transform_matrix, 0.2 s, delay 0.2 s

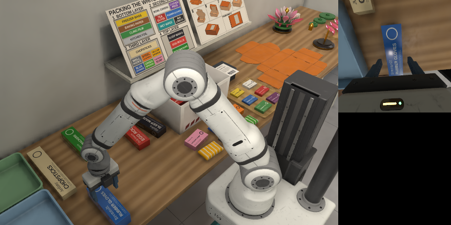R 397 -364 106, 0 0 -100, -100 4 0, 72. Base. Camera 657 221 986, -53 -54 -65, -72 70 0
matrix: -0.042 -0.999 -0.004 0.397 -0.999 0.042 -0.002 -0.364 0.002 0.004 -1.000 0.106; gripper: 0.072
base: 0.000 0.000 0.000

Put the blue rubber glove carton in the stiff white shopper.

matrix: -0.042 -0.999 -0.003 0.397 -0.999 0.042 -0.002 -0.365 0.002 0.003 -1.000 0.086
